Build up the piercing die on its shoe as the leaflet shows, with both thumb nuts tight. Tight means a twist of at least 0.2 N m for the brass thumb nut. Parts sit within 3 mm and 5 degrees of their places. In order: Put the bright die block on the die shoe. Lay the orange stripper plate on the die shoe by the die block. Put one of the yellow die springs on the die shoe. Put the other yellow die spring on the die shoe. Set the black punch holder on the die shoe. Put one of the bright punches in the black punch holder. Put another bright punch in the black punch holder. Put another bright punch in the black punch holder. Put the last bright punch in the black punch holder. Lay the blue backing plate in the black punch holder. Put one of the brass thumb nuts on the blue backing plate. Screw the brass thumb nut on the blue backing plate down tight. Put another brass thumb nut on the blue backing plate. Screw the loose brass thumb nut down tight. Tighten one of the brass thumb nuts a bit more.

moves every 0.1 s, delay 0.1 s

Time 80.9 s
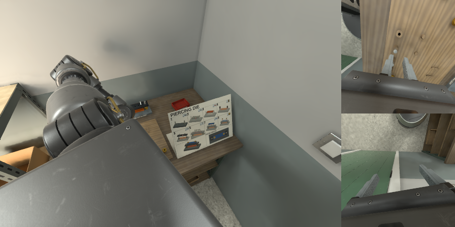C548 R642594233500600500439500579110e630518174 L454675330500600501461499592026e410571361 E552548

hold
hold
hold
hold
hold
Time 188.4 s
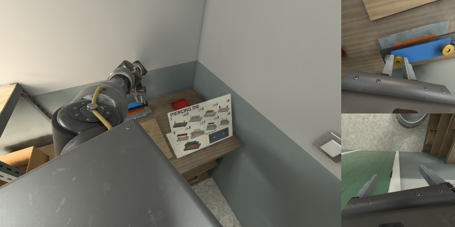C548 R642593233500600500439500579110e630517174 L444672436500600502402499517024e453578375 E552548

L500500499500556501500e494491501
L500500499500556501500e499499500
L500500499500555501500
L500500499500556501500e500499500
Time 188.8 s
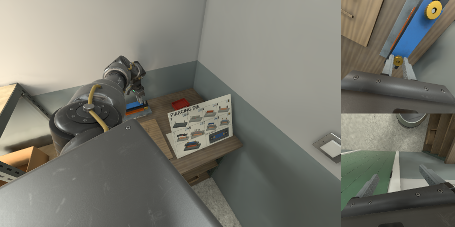C548 R642593233500600500439500579110e630517174 L444672436500600502442499582024e449574375 E552548

L500500499501556501500e500501500
L501500499501555501500
L501500499501555501500e500501500
L501500498500555501500
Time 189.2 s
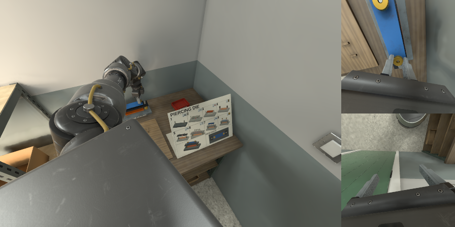C548 R642593233500600500439500579110e630517174 L444672436500600502517498598024e449574375 E552548

L501500498500556501500e502502500
L500500498500556500500e500501500
L500500498500556500500e500501500
L500500498500555500500e499500499
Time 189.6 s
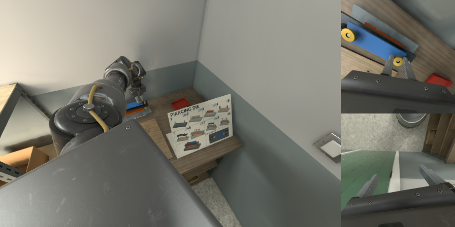C548 R642593233500600500439500579110e630517173 L444672436500600501582499557024e450575375 E552548

L500500498500556500500e499500499
L500500498500556500500e499500500
L500500497500555500500e499501500
L499500497500556500500
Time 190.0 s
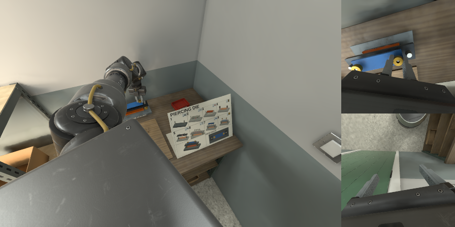C548 R642593233500600500439500579110e630517174 L444672437499600501599501483024e450575375 E552548

L499500497500556500500e499502499
L499500498499556500500
L499500498499555500500e502502500
L499500498500556500500e499500500
